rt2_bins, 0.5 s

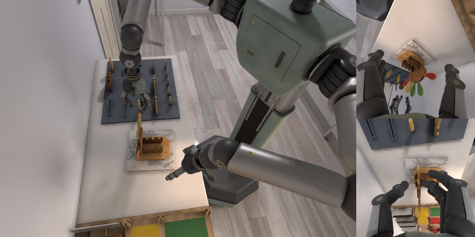R 535 -241 223, 6 7 -100, -89 46 -2, 28, tips 0 -25 145, 23 35 147, 0 21 147, -23 34 147. L 503 85 184, 10 -41 -90, 97 24 0, 126, tips 0 76 145, 23 -74 147, 0 -74 147, -23 -74 147. Base. Camera 725 344 954, -34 -48 -81, -84 53 4

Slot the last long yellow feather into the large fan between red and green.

0 95 64 88 168 113 132 197 128 128 128 128 128 128 128 128 128 128 128 128 128 128 128 128 128 128 0 128 128 128 128 128 128 128 128 128 128 128 128 128 128 128
